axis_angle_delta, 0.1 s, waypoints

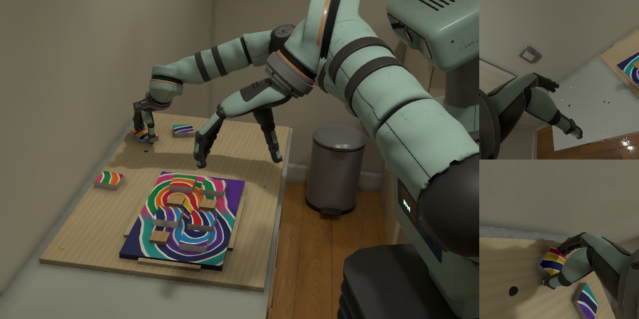R 568 -615 884, 0 0 -100, 42 -91 0, 54, tips 13 6 105, 18 73 106, 3 72 105. L 449 118 1196, 0 0 -100, -100 0 0, 81, tips 13 10 103, 18 -89 104, 3 -90 105. Base. Camera 571 834 1565, -15 -88 -46, -99 14 6

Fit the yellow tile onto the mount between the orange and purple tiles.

right position: 0.0 0.0 -0.1; rotation: 0.56 -0.32 0.77 0.7; gripper: 4.5; thumb: 0.0 0.3 0.0; index: 0.0 -0.3 0.0; middle: 0.0 -0.4 0.0
left position: 0.0 0.1 0.0; rotation: -0.79 -0.61 0.08 0.1
base: 0.1 0.1 0.1
